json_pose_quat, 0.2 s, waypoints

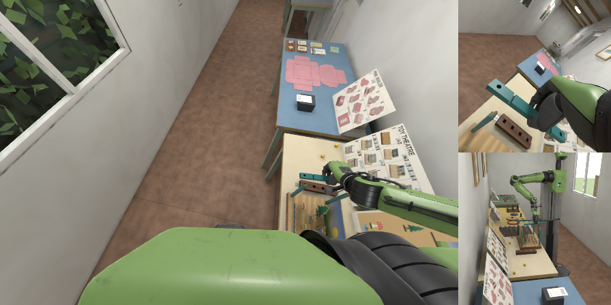R 363 -395 1089, 5 -17 -98, 99 -12 7, 17, tips 14 29 124, 24 60 126, 6 61 125, -10 42 56. Base. Camera 119 2 1684, 51 2 -86, 3 -100 0
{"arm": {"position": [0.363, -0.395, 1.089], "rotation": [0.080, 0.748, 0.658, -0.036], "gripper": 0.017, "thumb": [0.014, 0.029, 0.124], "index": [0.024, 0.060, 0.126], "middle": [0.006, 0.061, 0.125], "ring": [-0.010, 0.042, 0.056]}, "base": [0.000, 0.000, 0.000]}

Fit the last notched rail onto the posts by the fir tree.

{"arm": {"position": [0.359, -0.398, 1.090], "rotation": [0.078, 0.746, 0.660, -0.037], "gripper": 0.002, "thumb": [0.016, 0.050, 0.118], "index": [0.022, 0.050, 0.122], "middle": [0.005, 0.052, 0.121]}, "base": [0.000, 0.000, -0.083]}
